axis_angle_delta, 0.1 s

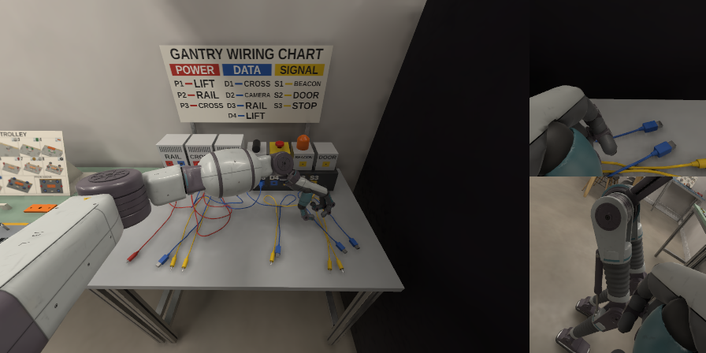R -24 -471 12, -4 0 -100, 2 100 0, 12, tips 24 36 133, 26 81 136, 8 54 93. L 654 -195 73, -44 -15 -88, -33 94 0, 14, tips 24 -34 133, 26 -82 135, 9 -54 93. Base. Head 0 37. Camera 203 -1 607, 80 0 -60, 0 -100 0

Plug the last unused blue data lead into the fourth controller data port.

right position: 0.0 0.0 0.0; gripper: 1.1; thumb: 0.0 -0.1 0.0; index: 0.0 -0.1 0.0; middle: 0.0 0.0 0.0
left position: 0.0 0.0 0.0; gripper: 1.4; thumb: 0.1 0.0 0.0; index: -0.1 0.0 0.0; middle: 0.0 0.0 0.0
base: 0.0 -2.9 0.0
head: -0.2 0.0
